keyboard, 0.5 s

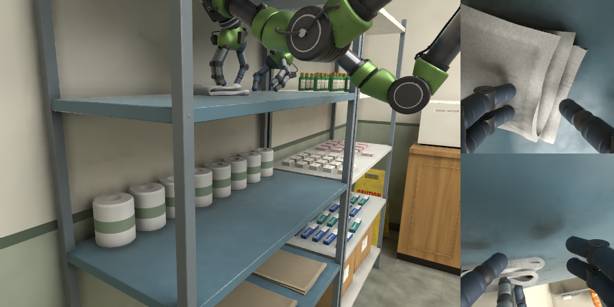R 105 12 1011, -43 72 -54, 70 -11 -70, 56, tips 0 -38 146, 12 36 146, -12 36 146. L -3 -1 978, -8 100 1, 76 5 65, 42, tips 0 30 145, 12 -29 147, -12 -29 146. Camera 1281, 0 21 98, 100 -1 0

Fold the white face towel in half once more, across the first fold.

R> x1 L> d2 f9 s1 k2 j2 x7 thumb 0 -4 -1 index 0 4 -1 middle 0 3 0
